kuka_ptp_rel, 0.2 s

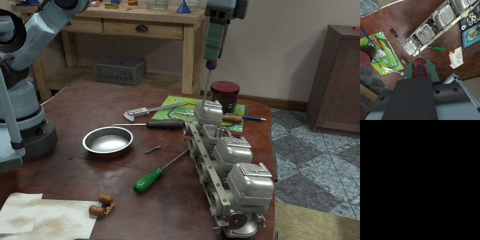R joints 34 48 64 -4 97 16, 393 -283 273, -14 2 -99, -77 -64 10, 32. Camera 26 -741 424, 47 74 -48, 85 -52 3

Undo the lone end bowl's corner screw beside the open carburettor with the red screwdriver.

PTP_REL {A1 0.22, A2 0.15, A3 -0.31, A4 0.49, A5 0.08, A6 24.45}
GRIP(22.0)
